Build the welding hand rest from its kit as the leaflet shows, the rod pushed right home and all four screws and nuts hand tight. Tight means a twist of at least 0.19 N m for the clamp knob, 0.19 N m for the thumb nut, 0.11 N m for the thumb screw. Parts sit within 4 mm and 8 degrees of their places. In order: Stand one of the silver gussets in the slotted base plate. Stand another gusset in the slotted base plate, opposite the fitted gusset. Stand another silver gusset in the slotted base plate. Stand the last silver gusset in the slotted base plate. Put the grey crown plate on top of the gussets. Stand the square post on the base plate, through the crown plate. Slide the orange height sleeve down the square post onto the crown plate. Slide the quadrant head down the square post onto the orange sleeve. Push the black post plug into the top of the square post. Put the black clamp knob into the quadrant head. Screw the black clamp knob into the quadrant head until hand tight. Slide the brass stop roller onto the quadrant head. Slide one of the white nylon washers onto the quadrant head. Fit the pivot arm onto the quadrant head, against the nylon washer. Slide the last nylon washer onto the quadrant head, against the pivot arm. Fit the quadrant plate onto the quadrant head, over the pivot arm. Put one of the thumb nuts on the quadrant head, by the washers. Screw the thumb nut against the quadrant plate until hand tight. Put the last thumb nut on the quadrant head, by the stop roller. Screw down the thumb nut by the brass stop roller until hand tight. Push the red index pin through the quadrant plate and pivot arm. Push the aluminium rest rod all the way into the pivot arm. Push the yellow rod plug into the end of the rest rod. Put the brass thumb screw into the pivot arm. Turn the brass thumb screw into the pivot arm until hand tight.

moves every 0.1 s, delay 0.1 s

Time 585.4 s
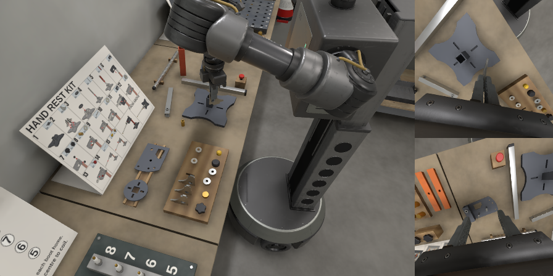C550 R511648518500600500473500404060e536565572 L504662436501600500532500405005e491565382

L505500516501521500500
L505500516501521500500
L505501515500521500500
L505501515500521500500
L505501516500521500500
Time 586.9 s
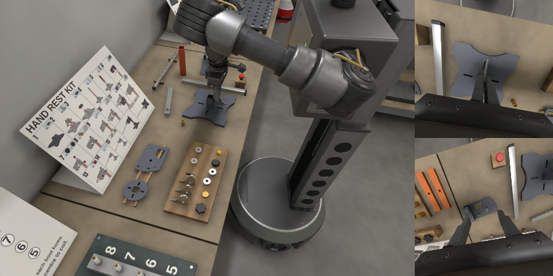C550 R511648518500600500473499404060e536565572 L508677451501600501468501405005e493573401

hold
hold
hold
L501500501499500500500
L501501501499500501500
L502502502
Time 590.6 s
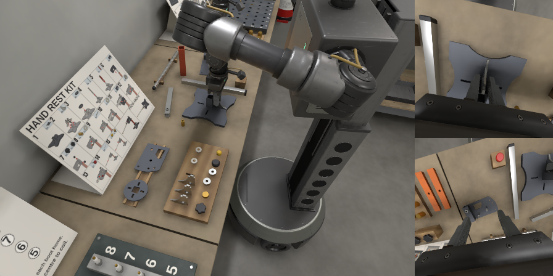C550 R511648518500600500473499404060e536565572 L509683451500600500468500405019e492579404

hold
hold
L500488500
L500476500
L500469499
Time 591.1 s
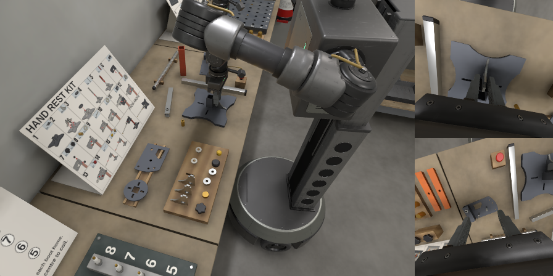C550 R511648518500600500473499404060e536565572 L509680451501600500468500405019e492578403

L500470498
L496473490
L493477482
L491481476e501481474
L492483474
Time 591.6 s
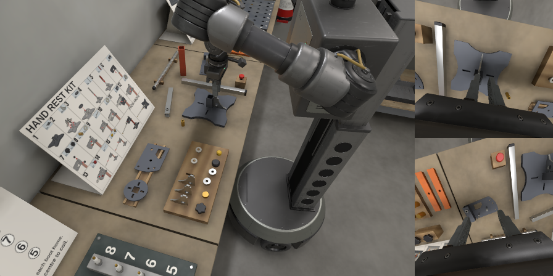C550 R511648518500600499473499404060e536565572 L507667447500600500468500405019e493567397

L491489468500499500500
L491496460
L488501453
L486501450499499500500
L486501450
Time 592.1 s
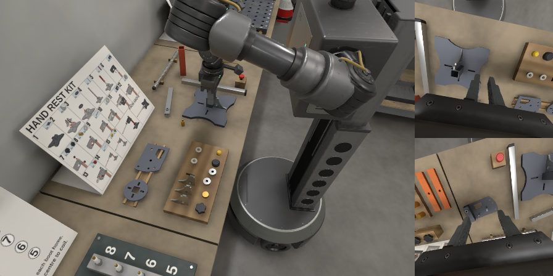C550 R511648518500600499473499404060e536565572 L502664429500600500469500405019e492563379

L488501452500499500500e502498453
L488502452500499500500
L488501452
L488501452499499500500
L488499453
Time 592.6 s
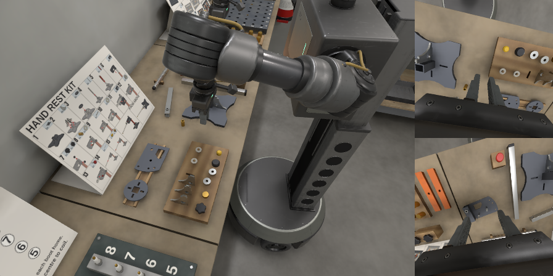C550 R511648518500600499473499404060e536565572 L496664405500600500470500404019e493563355

L488500454500499500500
L488500454500498500500e517502455
L489501454
L490501454
L489500454500499500500e520511457
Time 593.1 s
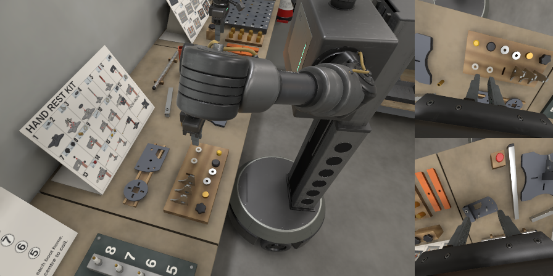C550 R511648518500600500473499404060e536565572 L490665383500600500473500404019e500565333

L489501455e519516459
L493506461
L497512469
L499515474
L499514477
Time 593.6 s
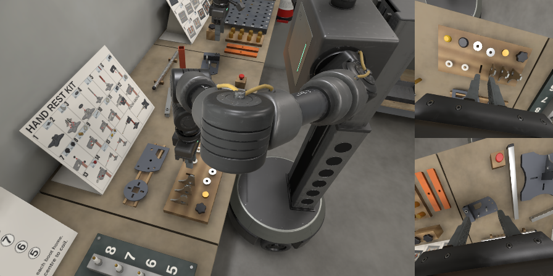C550 R511648518500600500473499404060e536565572 L487668364500600500473500404019e509571315

L499509484
L499504493
hold
L500500501
hold
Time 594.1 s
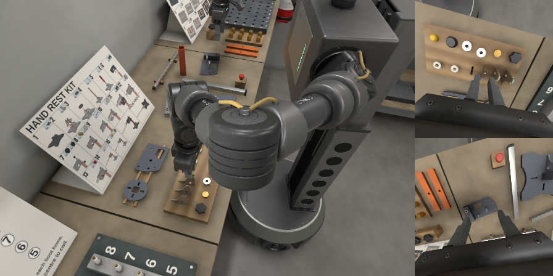C550 R511648518500600500473500404060e536565572 L487671358500600500473500404019e512575310

hold
L499506499
L499512499
L499514499
L499512500
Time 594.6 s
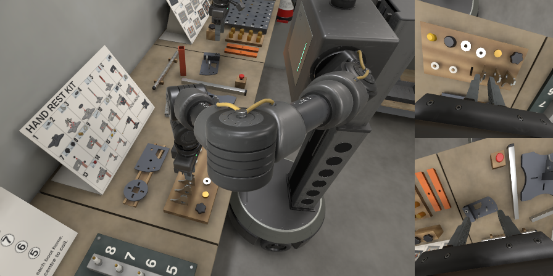C550 R511648518500600500473499404060e536565572 L486674358501600500473500404019e511576310

L500511500
L500511499
L500511499e498513498
L500510499
L500507500
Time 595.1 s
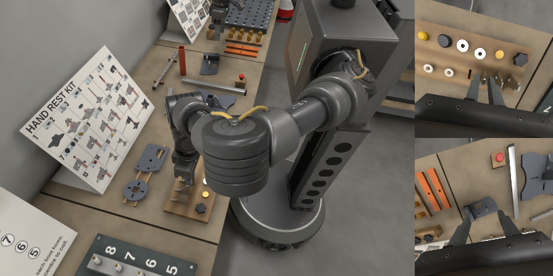C550 R511648518500600500473499404060e536565572 L486679358500600500473500404019e509580310

hold
hold
hold
hold
L500500500500499500481
hold
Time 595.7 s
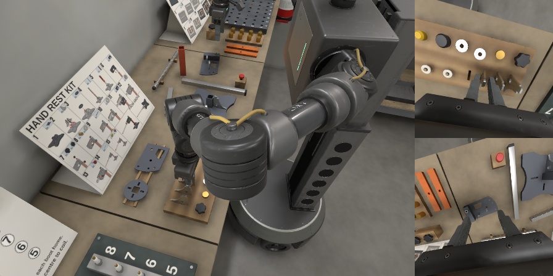C550 R511648518500600500473499404060e536565572 L486680358500600500473500404019e509582310

hold
hold
hold
hold
L500495499
L500490500
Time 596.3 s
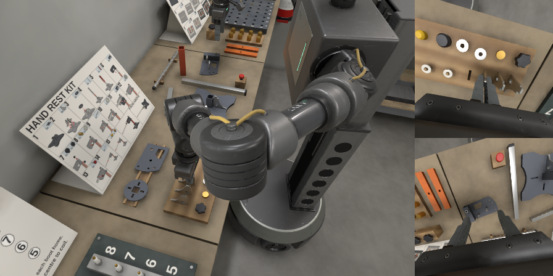C550 R511648518500600500473499404060e536565572 L486680358500600500474500403005e509583310

L500487500
L500485501
L502482507
L503477514
L503474519
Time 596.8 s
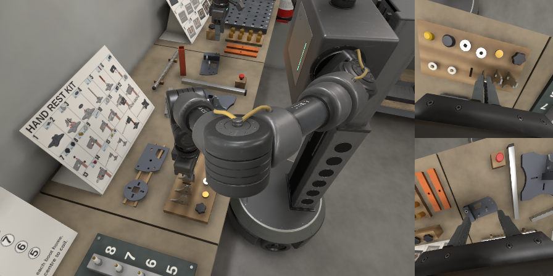C550 R511648518500600500473500404060e536565572 L486674359500600500474500403005e510579310

L502474522
L502482531500501500500
L503491542
L505498549500501500500
L505499551500501500500
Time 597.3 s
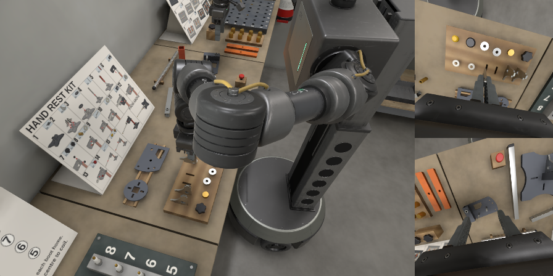C550 R511648518500600500473500404060e536565572 L487665372500600500473500404005e505572319

L505498551e479493546
L505497550500501500500
L505497550500501500500
L506497550
L505498550501501500500
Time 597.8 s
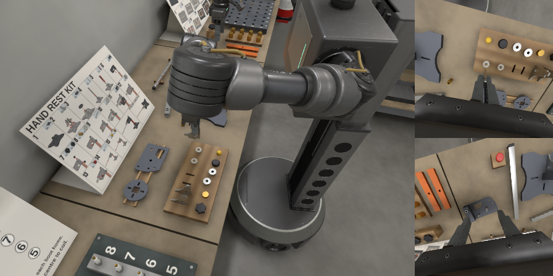C550 R511648518500600500473500404060e536565572 L490664396500600499472499404005e494569342

L505498549501502500500e491496547
L504497549
L503497549500501500500
L503497548500501500500
L502498548
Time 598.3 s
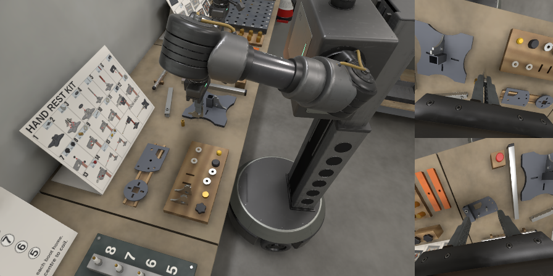C550 R511648518500600500473500404060e536565572 L492663421500600500470500405005e490568366

L503498549
L503499548500501500500
L504504543
L504510537e505507536
L503515533
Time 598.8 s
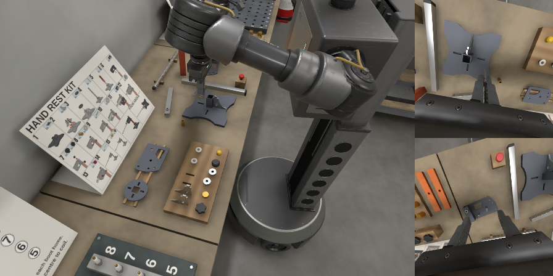C550 R511648518500600500473500404060e536565572 L493663444501600499469499405005e490570388

L502516529501500501500
L501517519
L500517508
L500517501
L500517499
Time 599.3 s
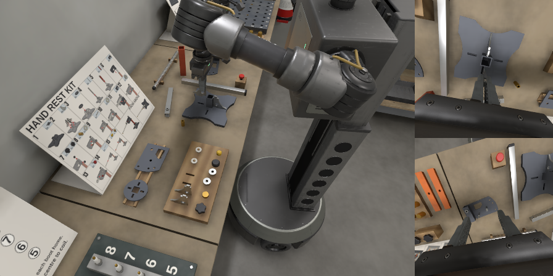C550 R511648518500600500473499404060e536565572 L494671456500600499469499405005e492576400

L500517499
L500516500
L501510500
L501504500
hold
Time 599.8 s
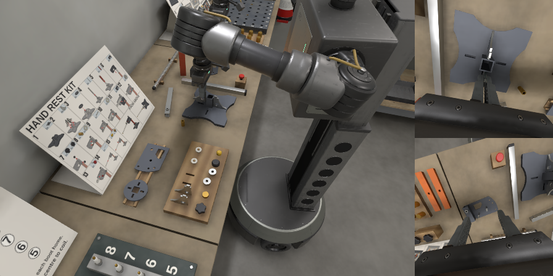C550 R511648518500600500473499404060e536565572 L494678456500600500469500405005e491582401

hold
L501500500
L502501500
L503501500500501500500
L503501500
L502502500
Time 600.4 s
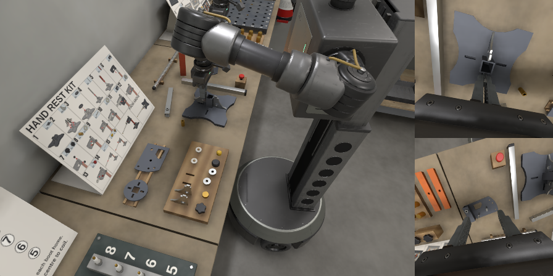C550 R511648518500600500473499404060e536565572 L495679456500600500468500405005e491582401

L501503500
L500503500
L500503500
L500503500
L500503500
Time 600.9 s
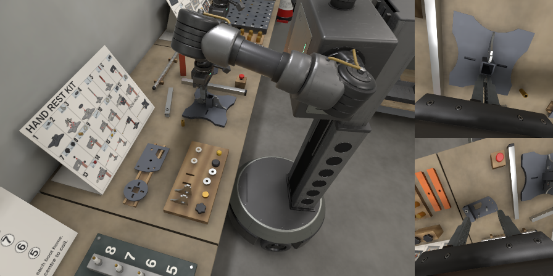C550 R511648518500600500473499404060e536565572 L495680456500600500468500405005e490583402

hold
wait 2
L500500500
L500501500
L500502500
L500503500
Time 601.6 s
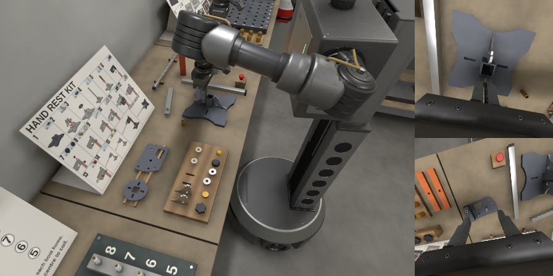C550 R511648518500600500473499404060e536565572 L495681456500600500468500405005e490584402

L500503500
L500502500
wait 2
L500501500
L500502500501500500500
hold
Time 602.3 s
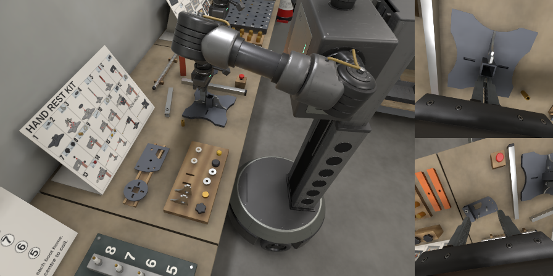C550 R511648518500600500473499404060e536565572 L495683456500600500468500405005e490585402

hold
L500502500500500500500
hold
hold
L501502500500500500514
hold
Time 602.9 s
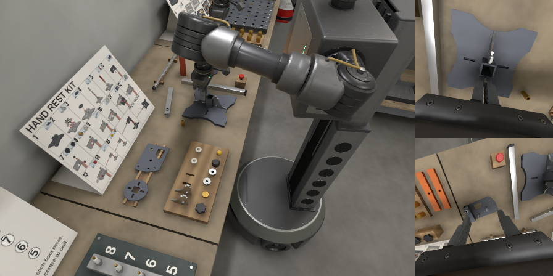C550 R511648518500600500473499404060e536565572 L495683456500600500468500405005e490585402

L501501500
hold
L500499500
L500499500
hold
hold
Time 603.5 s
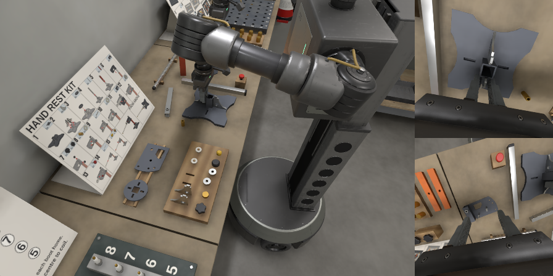C550 R511648518500600500473499404060e536565572 L495683456500600500468500405019e490585402

hold
L500488500
L500478500
L501471500
L502472498
L500474490e502478488
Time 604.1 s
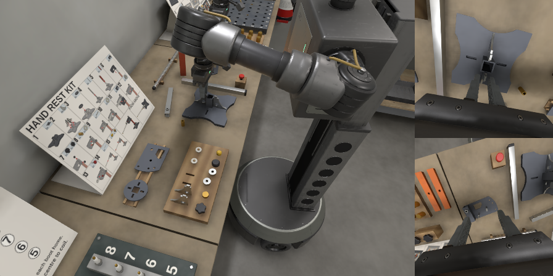C550 R511648518500600500473499404060e536565572 L495676456500600500468500405019e491580401

L497478481
L497481474
L497483472500499500500
L497489464
L495496456
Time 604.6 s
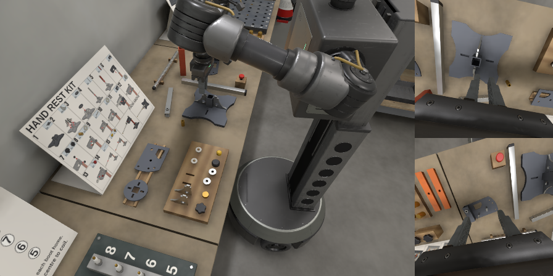C550 R511648518500600500473499404060e536565572 L494665447500600500468500405019e491571391

L495500450
L495501449500499499500e498497452
L495501449
L495501451500499500500
L495501452
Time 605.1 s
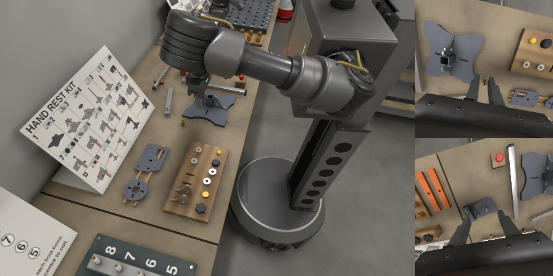C550 R511648518500600500473499404060e536565572 L492664424500600501469501405019e489569368

L495501452499499500500
L494501452
L494501452e512499455
L494500451500499500500
L494500452
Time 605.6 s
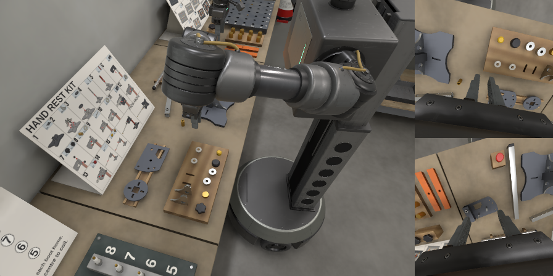C550 R511648518500600500473499404060e536565572 L489665401500600500470500404019e493570345

L494500452500499500500
L494500452
L494500452500499500500e522502460
L495501450
L495502451499499500500
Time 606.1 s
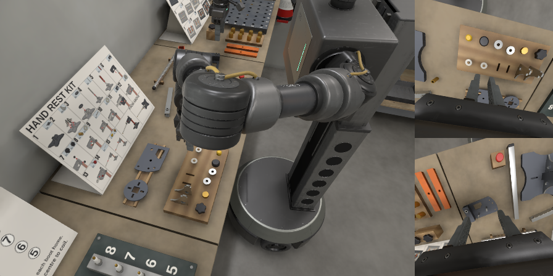C550 R511648518500600500473499404060e536565572 L487665377500600501472501404019e502572323

L495503453499499500500
L495506461
L496511469
L497514474
L497513477
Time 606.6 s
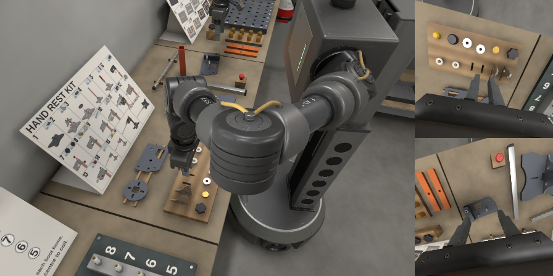C550 R511648518500600500473499404060e536565572 L484668357500600500473500404019e513576308

L499509484
hold
hold
hold
hold
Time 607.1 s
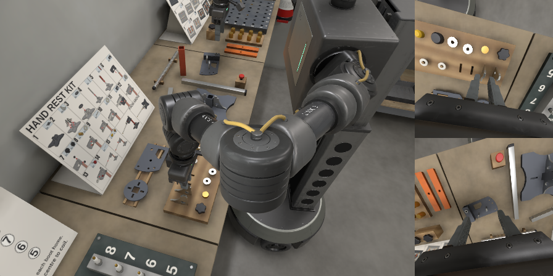C550 R511648518500600500473500404060e536565572 L484671350500600500473500404019e516579304

hold
L500504500
L500509500
L500512500
L500511499e499503501
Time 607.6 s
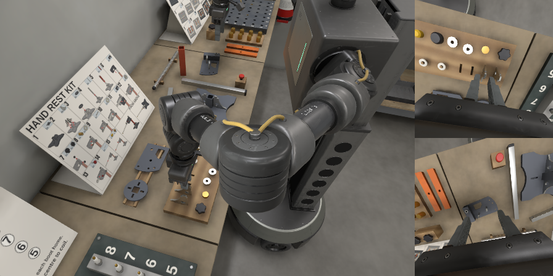C550 R511648518500600500473499404060e536565572 L484673350500600500473500404019e515580304

L500511499
L500510500
L500510500
L500511500
hold
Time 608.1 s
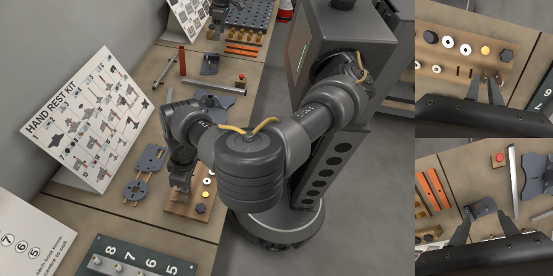C550 R511648518500600500473499404060e536565572 L484678350500600500473500404019e514582305

hold
L500500500
hold
hold
L500500500500499500481
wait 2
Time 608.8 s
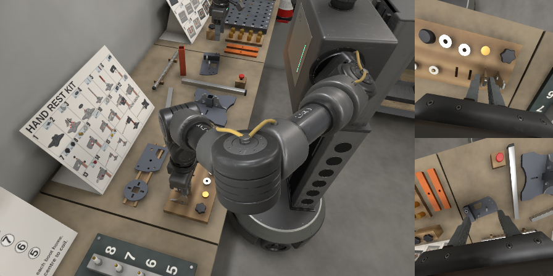C550 R511648518500600500473499404060e536565572 L484680350500600500473500404015e514584305

hold
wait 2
L500495499
L501490499
L501487500
L501486501500501500500
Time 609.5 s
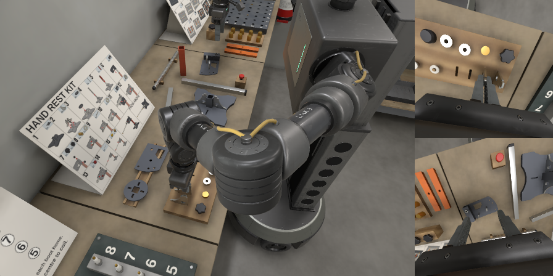C550 R511648518500600500473500404060e536565572 L484679350500600500474500404005e514583305

L500482508500505500500
L500477515500509500500
L501474520500512500500
L503475522500512500500
L505482527500514500500e489483517
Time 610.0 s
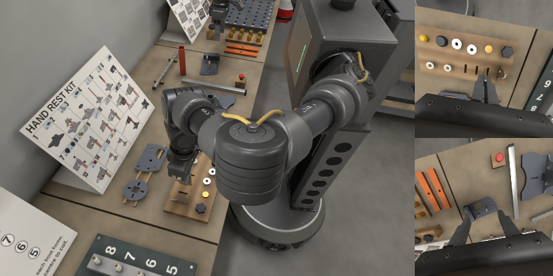C550 R511648518500600500473500404060e536565572 L484669354500600500464500407005e514577307

L507491533500516500500
L508497538500518500500
L508499539500518500500
L508498539500518500500
L509497539501518500500e483491532
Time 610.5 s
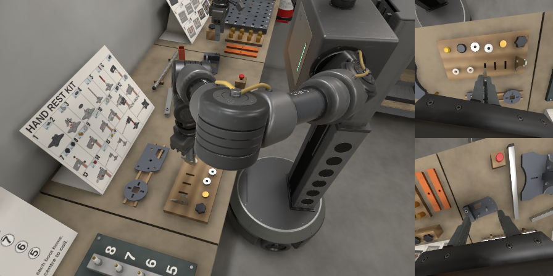C550 R511648518500600500473500404060e536565572 L487664370500600500441500420005e506572318

L509497539501518499500
L509497539500518500500
L508497539500518500500
L508498538500518500500
L507498538500518500500
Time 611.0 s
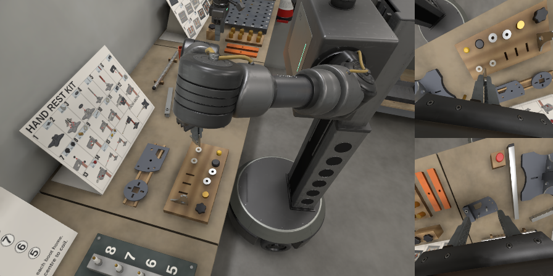C550 R511648518500600500473500404060e536565572 L491663389500600500419500441005e498568335

L507498538500518500500
L507498538501518500500e491494538
L507498538501518500500
L508498538501518500500
L509498538500518500500
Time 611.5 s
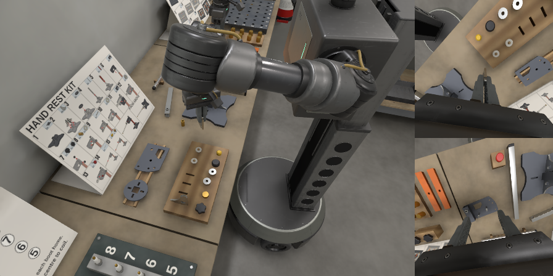C550 R511648518500600500473500404060e536565572 L494662408500600500405500468005e492566353

L509497539500517500500
L510497539500517500500
L510497539500518500500
L510498538500518500500
L509498538501518500500e505497538
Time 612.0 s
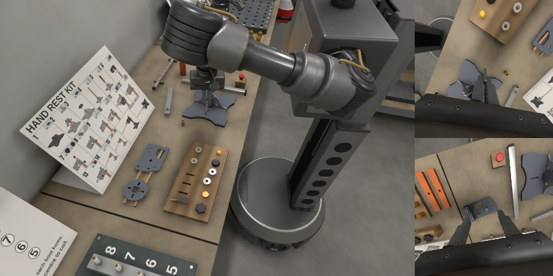C550 R511648518500600500473500404060e536565572 L499661427500600500400500498005e490565372

L508498538501518500500
L507497539500518500500
L506498539500517500500
L505501536500511500500
L503505533
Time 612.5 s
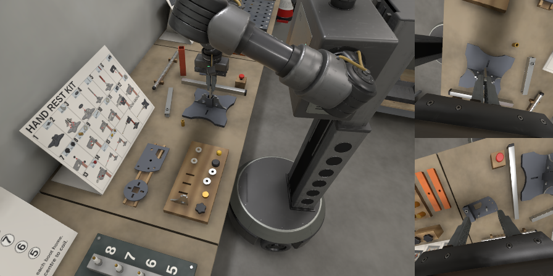C550 R511648518500600500473500404060e536565572 L502660446500600500404500528005e493564391

L503507531
L503508529
L502511520
L501515509
L500518501
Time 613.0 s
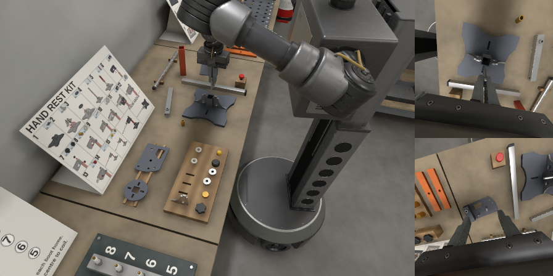C550 R511648518500600500473499404060e536565572 L504664460500600500405500532005e496568405

L500518499
L500517499
L501517500
L500517500
L500517501
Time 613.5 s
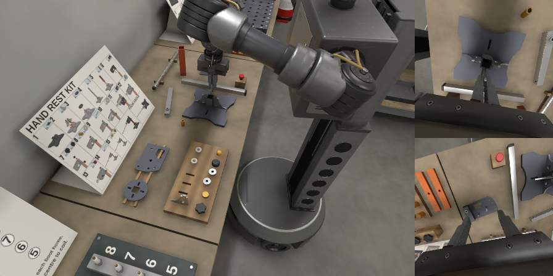C550 R511648518500600500473499404060e536565572 L504673461500600500405500532005e494574407

L500510500
hold
L500500499
hold
hold
L500501499
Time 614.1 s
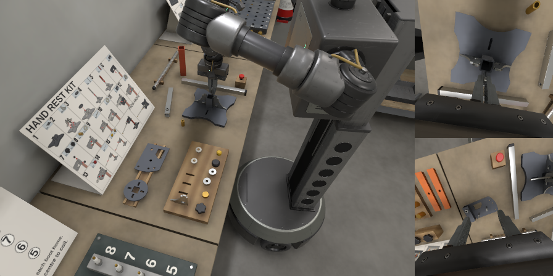C550 R511648518500600500473499404060e536565572 L504677461500600500405500532005e494578408

L500503499
L500505498
L500505499
L500504499
hold
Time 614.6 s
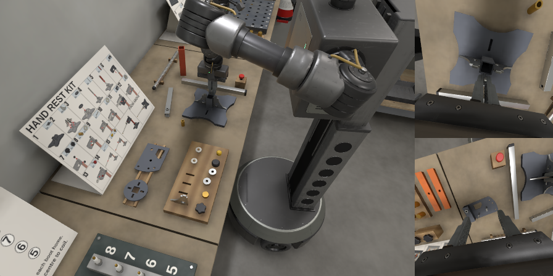C550 R511648518500600500473499404060e536565572 L504679460500600500405500532005e494579408

L501502500
L501503500
L500504500
L500503500
hold
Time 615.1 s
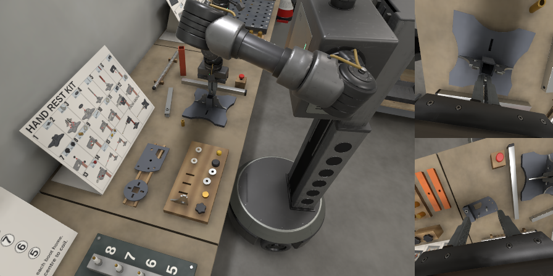C550 R511648518500600500473499404060e536565572 L504681460500600500405500532005e493580408

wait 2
L500501500
L500503500
L500504500
L499503499
L500503499
